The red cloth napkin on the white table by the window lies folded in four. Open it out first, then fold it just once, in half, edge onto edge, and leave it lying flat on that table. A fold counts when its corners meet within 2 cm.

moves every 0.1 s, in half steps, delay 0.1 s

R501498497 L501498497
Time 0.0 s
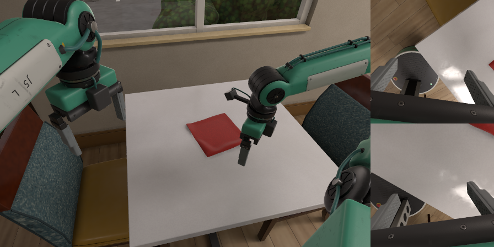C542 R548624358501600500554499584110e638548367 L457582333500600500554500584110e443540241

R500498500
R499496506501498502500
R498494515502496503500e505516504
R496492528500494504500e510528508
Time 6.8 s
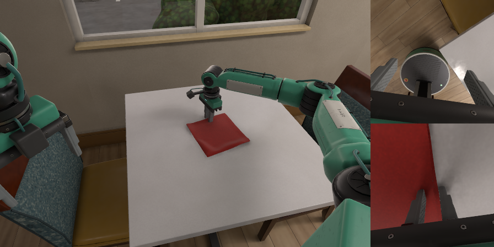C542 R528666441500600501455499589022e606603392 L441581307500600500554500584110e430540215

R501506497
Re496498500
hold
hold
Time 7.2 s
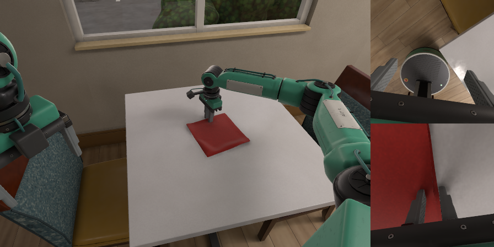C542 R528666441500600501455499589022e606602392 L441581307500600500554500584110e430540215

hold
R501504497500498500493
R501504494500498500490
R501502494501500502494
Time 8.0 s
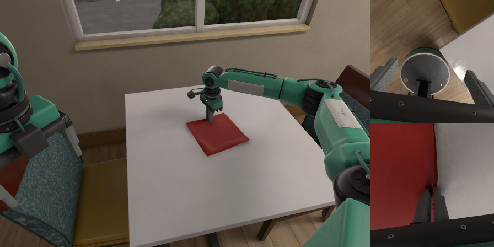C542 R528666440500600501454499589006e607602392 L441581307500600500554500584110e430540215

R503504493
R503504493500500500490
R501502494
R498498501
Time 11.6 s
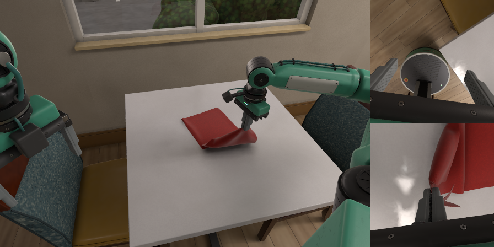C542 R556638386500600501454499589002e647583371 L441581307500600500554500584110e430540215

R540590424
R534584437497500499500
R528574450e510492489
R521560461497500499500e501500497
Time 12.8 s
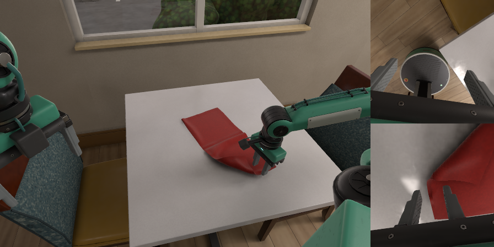C542 R566657367500600499455501589032e655577362 L441581307500600500554500584110e430541215

R480452536502524499500
R472458562503538501500
R468462581503550501496
R471478598503558501500
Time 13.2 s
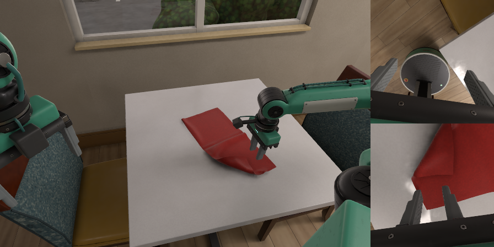C542 R561647380500600500480500598028e651580367 L441581307500600500554500584110e430541216

R475496607502562499500
R478506613500564500500
R479510614503564501500
R478510613503564501500
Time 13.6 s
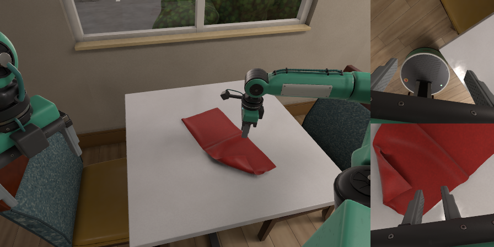C542 R555648405501600500528500596028e642584375 L441581307500600500554500584110e430541215

R478510613502564499497
R477512615502566499500
R480512611504564500500
R482510600504556500500
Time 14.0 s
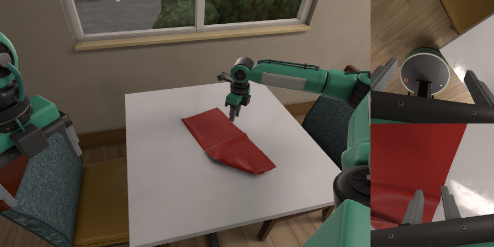C542 R551651430501600500570499572028e630591383 L441581307500600500554500584110e430541215

R485508585502548499496
R487506567502538499500e451514523
R492504547504528500500
R497500525504516500500
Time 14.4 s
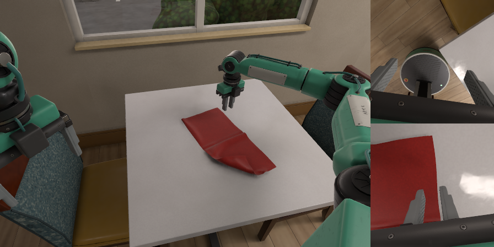C542 R548652446502600501588498548024e620594388 L441581307500600500554500584110e430540215

hold
hold
hold
R498520497500500500500
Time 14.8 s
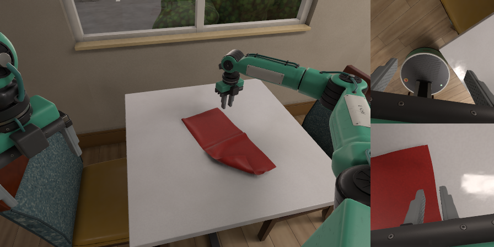C542 R548653447502600501589498546024e619594388 L441581307500600500554500584110e430540215

R496544498500502500500
R496550498
R498544497500502500500
R500536496
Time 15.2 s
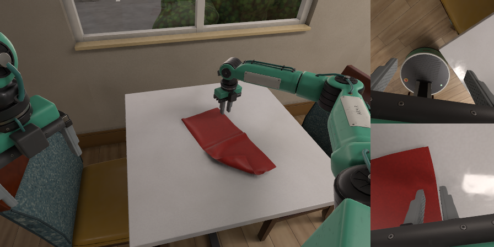C542 R547663447502600501590498544024e618597389 L441581307500600500554500584110e430540215

R501528497
R501512497
R502504496
hold
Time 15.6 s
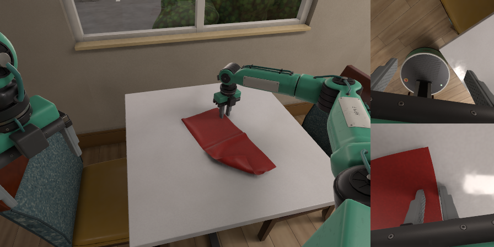C542 R547666447501600501590498544024e617597389 L441581307500600500554500584110e430540215

hold
R501504497502500499493
R498502497502500499485
hold
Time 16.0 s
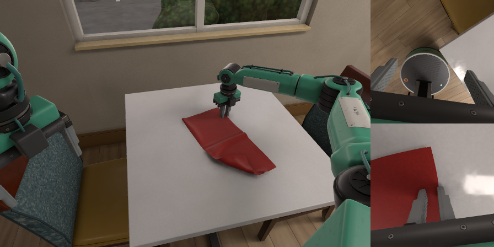C542 R546666447501600502590498544009e617597389 L441581307500600500554500584110e430540215

R498502497499500498497
hold
R498502497500500500495
R497502495
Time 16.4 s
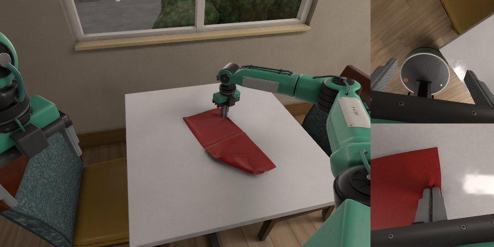C542 R546666446502600501590498544002e617597389 L441581307500600500554500584110e430540215

hold
R499502494
R497498495
R498484497
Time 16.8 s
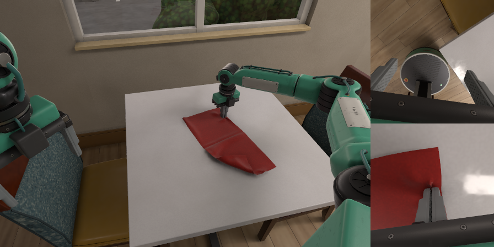C542 R545666446502600501590498544002e617598389 L441581307500600500554500584110e430540215

R500466496
R500452496
R497450495
R495468496
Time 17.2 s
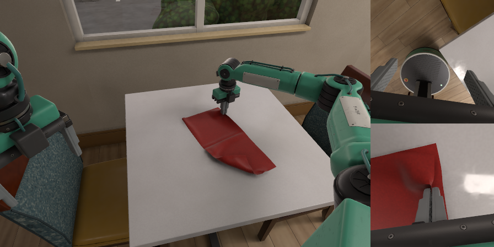C542 R545658446501600501590498544002e617596389 L441581307500600500554500584110e430540215

hold
hold
hold
hold
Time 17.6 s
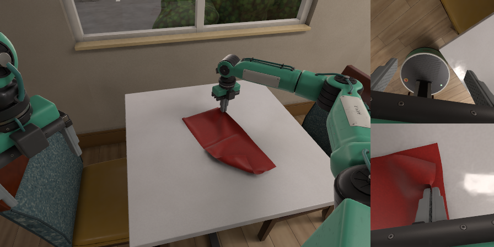C542 R544657446502600501590498544002e617596389 L441581307500600500554500584110e430540215

hold
hold
hold
hold
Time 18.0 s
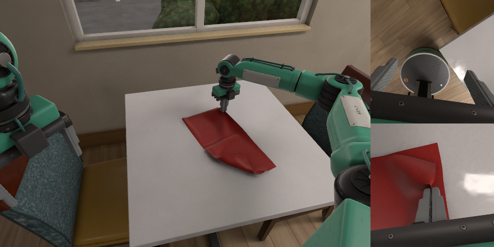C542 R544657446502600501590498544002e617596389 L441581307500600500554500584110e430540215

hold
hold
R489470490503498501500
R475442483506498501500
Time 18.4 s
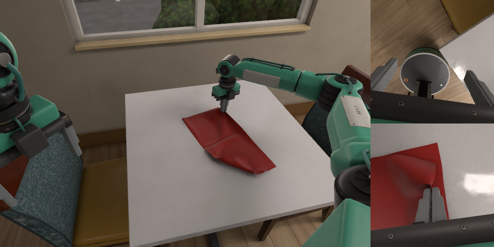C542 R543655445501600502590498544002e617596389 L441581307500600500554500584110e430540215

R461422475504498500500
R445414468
R428412460500498496500e442492520
R418418455500498493500e420492524
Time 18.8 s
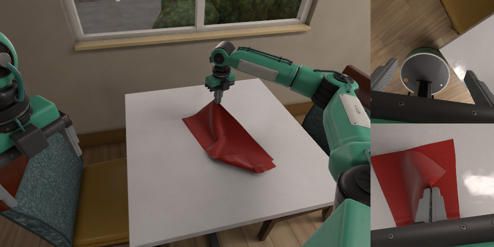C542 R532637439502600504589496545002e610594392 L441581307500600500554500584110e430540215

R407432449500500493500
R400452442500500493500
R395472441503500493500
R392490440504500495500
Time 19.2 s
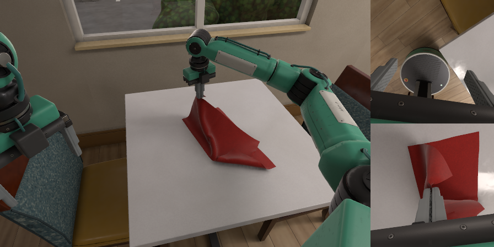C542 R510627428508600505589491545002e590594396 L441581307500600500554500584110e430540215

R393514442505500497500
R396536442506500499500e409512498
R402556445507500503500e423520494
R410568450506500506500e433530490
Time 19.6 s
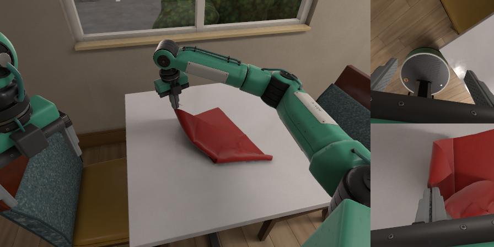C542 R487634416509599509589488545002e571597395 L440581307500600500554500584110e430540215

R418582455505500508500e439536489
R424590458505498508500
R437586464505498508500
R450576472504500510500
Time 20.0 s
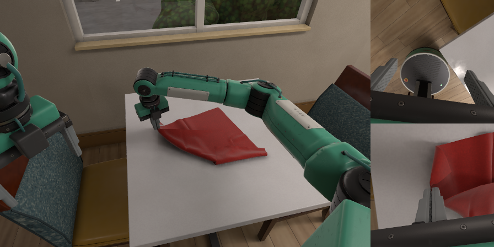C542 R470653407504599513589491545002e560606393 L440581307500600500554500584110e430540215

R464560480503500508500
R475544483501500506518
R484524489
R490508492501500502528
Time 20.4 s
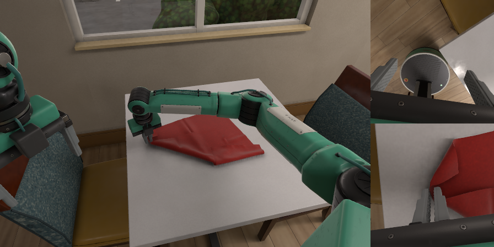C542 R464663404500599514589494545020e556611391 L441581307500600500554500584110e430540215

R494494494
R494484494
R494462494
R498444497500498500497
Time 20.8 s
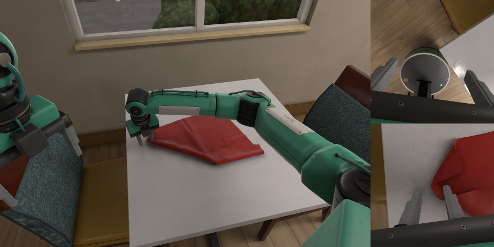C542 R462660403499599514589494545035e555610391 L441581307500600500554500584110e430540215

R514438503e504470507
R535442511499494498495
R561444519499482498500
R581448520497466499500
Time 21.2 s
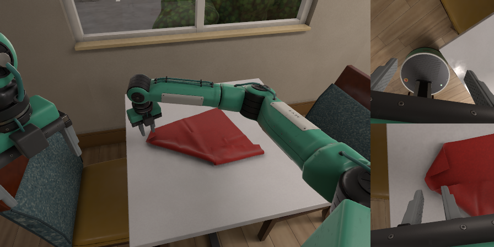C542 R469648406499599513586494551029e562604393 L440581307500600500554500584110e430540215

R597462520496450498500
R607478516494438494500
R611486516494432494500
R613486515494430494497
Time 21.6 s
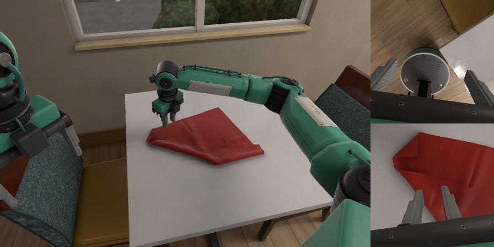C542 R492642410497600509556494583029e584600395 L441581307500600500554500584110e430540215

R613486515496430493500
R610488514496432493500
R600490513494438494500
R587490512495446496500
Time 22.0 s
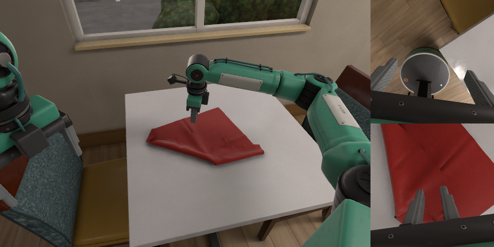C542 R515640413498600504508496600026e606597393 L441581307500600500554500584110e430540215

R568492507497458495500
R548492505498470497500
R524494501499484498500
R509496499
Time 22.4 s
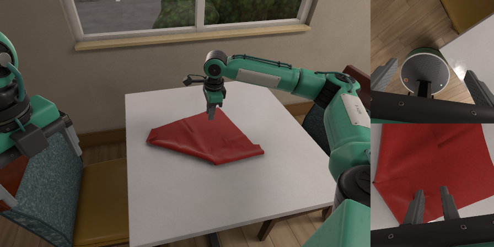C542 R526639415500600502484498599026e615594390 L441581307500600500554500584110e430540215

hold
R501498497
R502502499500500500500
R503518508500494500500
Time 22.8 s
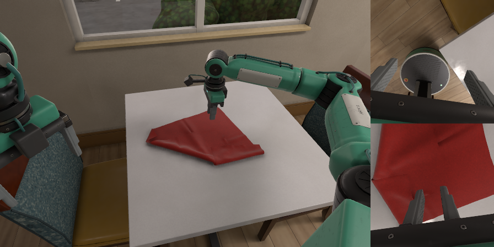C542 R526639415500600501484499599026e615595390 L441581307500600500554500584110e430540215

R502536518500488500500
R501554525500482500500e490504504
R503564531500480500500
R502564527501482502500
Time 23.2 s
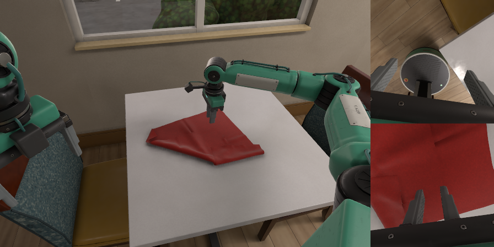C542 R527651421500600501472499596026e614596390 L441581307500600500554500584110e430540215

R503564520503488501500
R502554511502492499500
R499544503
R500532500
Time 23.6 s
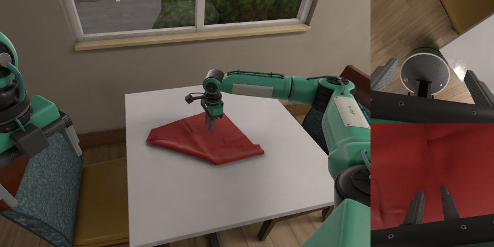C542 R527663424500600501466499594026e613598390 L441581307500600500554500584110e430540215

R501522497
R501512497
R501502497
hold
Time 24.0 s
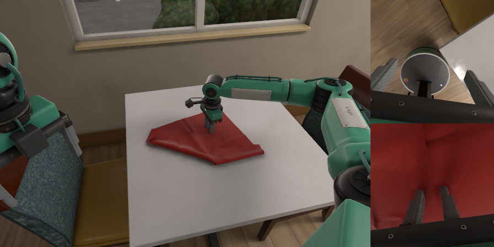C542 R527666424500600501466499594026e613599390 L441581307500600500554500584110e430540215

hold
R501506497
R501510497
hold
